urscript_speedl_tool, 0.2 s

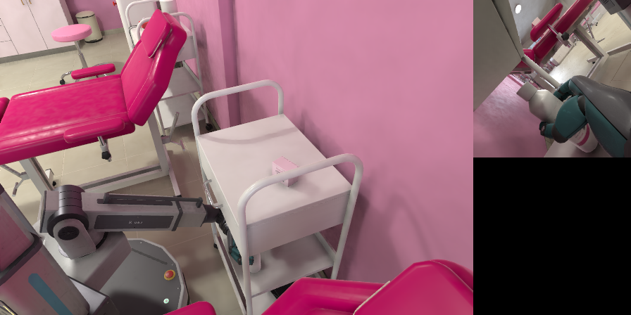R -3 979 656, 87 0 -50, -50 0 -87, 43, tips 15 18 122, 20 76 123, 4 76 123, -13 76 120, -28 76 107. Camera 1453, -4 63 77, 100 7 0

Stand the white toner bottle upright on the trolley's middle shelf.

speedl(in_tool([-0.023, 0.000, 0.002, 0.02, -0.02, 0.04]), a=5)
rq_move(179)
set_thumb([0.000, 0.000, 0.000])
set_index([0.000, 0.000, 0.000])
set_middle([0.000, 0.000, 0.000])
set_ring([0.000, 0.000, 0.000])
set_little([0.000, 0.000, 0.000])
